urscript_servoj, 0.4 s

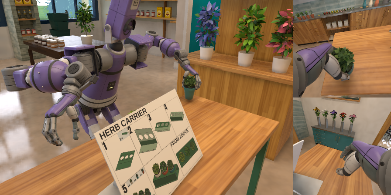R joints 128 86 -86 117 44 -96 118, 495 -493 201, 45 -9 -89, 7 -99 14, 39, tips 15 20 124, 21 74 125, 4 74 125, -13 75 121. L joints 108 127 -91 135 91 -33 31, 325 392 96, 12 -39 -91, -95 -30 0, 67, tips 16 -9 125, 24 -90 126, 6 -91 125, -10 -40 61. Torso joints 358. Base. Camera 1073 -724 588, -65 64 -40, 70 71 1
servoj([2.2268, 1.4936, -1.5048, 2.0500, 0.7606, -1.6813, 2.0648]) # right
rq_move(151) # right
set_thumb([0.015, 0.020, 0.124]) # right
set_index([0.021, 0.074, 0.125]) # right
set_middle([0.004, 0.074, 0.125]) # right
set_ring([-0.013, 0.075, 0.121]) # right
servoj([1.8814, 2.2236, -1.5848, 2.3565, 1.5903, -0.5753, 0.5455]) # left
rq_move(77) # left
set_thumb([0.016, -0.009, 0.125]) # left
set_index([0.024, -0.090, 0.126]) # left
set_middle([0.006, -0.091, 0.125]) # left
set_ring([-0.010, -0.040, 0.061]) # left
set_torso([0.358])
set_base([0.000, 0.000, 0.0000])

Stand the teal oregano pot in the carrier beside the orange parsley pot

rq_move(150) # right
set_thumb([0.016, 0.020, 0.125]) # right
set_index([0.021, 0.075, 0.125]) # right
set_middle([0.004, 0.073, 0.126]) # right
servoj([1.8849, 2.2397, -1.5196, 2.3618, 1.6501, -0.6235, 0.5292]) # left
rq_move(117) # left
set_thumb([0.018, -0.049, 0.115]) # left
set_index([0.023, -0.074, 0.126]) # left
set_middle([0.006, -0.068, 0.121]) # left
set_ring([-0.010, -0.041, 0.056]) # left
set_base([0.000, 0.000, 0.0001])
